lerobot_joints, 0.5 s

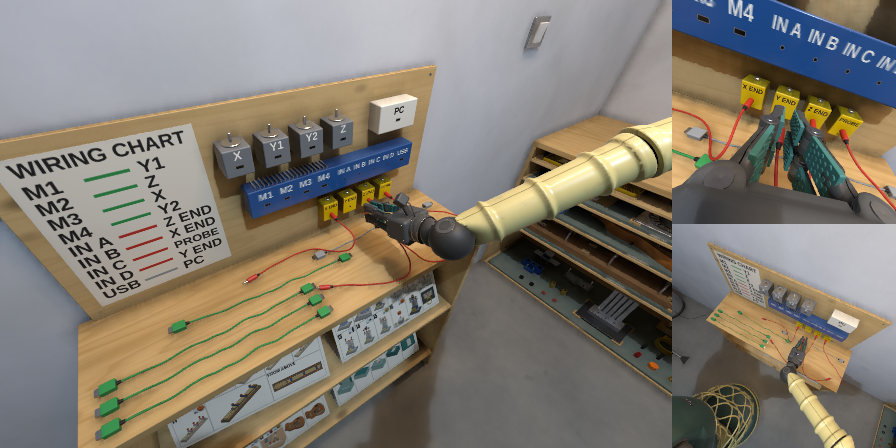R joints 124 63 29 131 -8 54 116, 739 -325 913, 95 6 -31, 7 -100 1, 11. Torso joints 581. Camera 278 96 1387, 64 -42 -64, -55 -84 1
{"j1.pos": 123.9, "j2.pos": 63.3, "j3.pos": 29.4, "j4.pos": 130.5, "j5.pos": -8.4, "j6.pos": 54.0, "j7.pos": 116.0, "grip.pos": 9, "t1.pos": 580.8}

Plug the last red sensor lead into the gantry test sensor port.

{"j1.pos": 120.5, "j2.pos": 58.0, "j3.pos": 31.7, "j4.pos": 127.0, "j5.pos": -4.8, "j6.pos": 57.0, "j7.pos": 118.6, "grip.pos": 0, "t1.pos": 579.9}
